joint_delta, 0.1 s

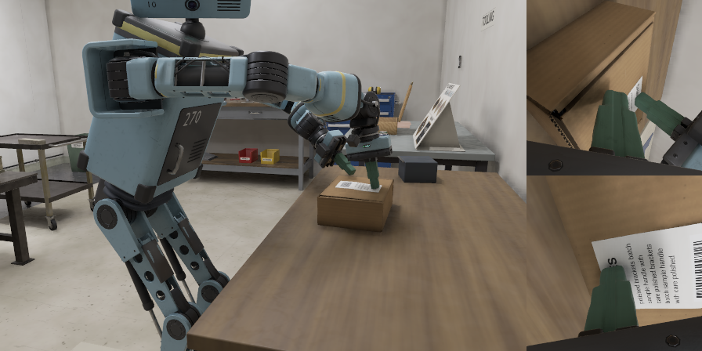R joints 115 2 -109 61 90 -69 -24, 615 -1 90, 20 -2 -98, -98 8 -21, 0. L joints 89 49 -91 119 16 -43 -25, 536 106 100, 70 -47 -54, 45 -30 84, 0. Torso joints 436. Base. Camera 686 -1149 378, -31 92 -23, 95 32 -1

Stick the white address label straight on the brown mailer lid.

R497499499497499502499504 L500499500498500501500500 B500500500
